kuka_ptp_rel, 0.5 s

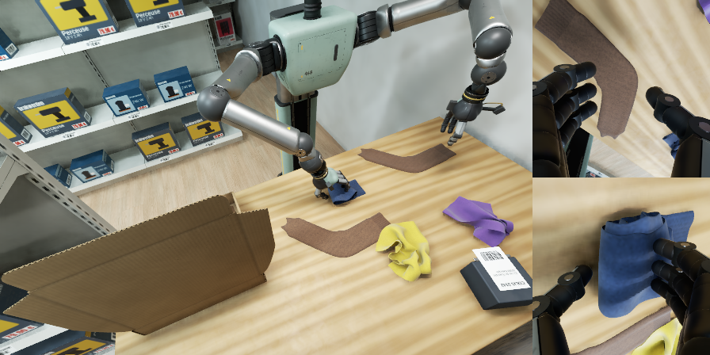R joints 99 45 -124 109 -38 8 65, 497 -123 35, 3 44 -90, 3 90 44, 61, tips 0 -39 145, 23 39 147, 0 39 147, -23 39 147. L joints 120 45 -124 97 -76 19 -86, 550 311 182, 0 0 -100, 71 -71 0, 50, tips 0 35 145, 23 -33 147, 0 -33 146, -23 -33 147. Torso joints 732. Base. Camera 983 -494 805, -65 15 -74, 35 93 -12

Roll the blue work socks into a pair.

R: PTP_REL {A1 -3.60, A2 3.36, A3 0.98, A4 -0.72, A5 6.05, A6 2.48, A7 -3.98}
R: GRIP(33.6)
R: SET_thumb({thumb_x 0.0, thumb_y 13.2, thumb_z -3.0})
R: SET_index({index_x 0.0, index_y -9.0, index_z -1.0})
R: SET_middle({middle_x 0.0, middle_y -9.0, middle_z -1.0})
R: SET_ring({ring_x 0.0, ring_y -9.0, ring_z -1.0})
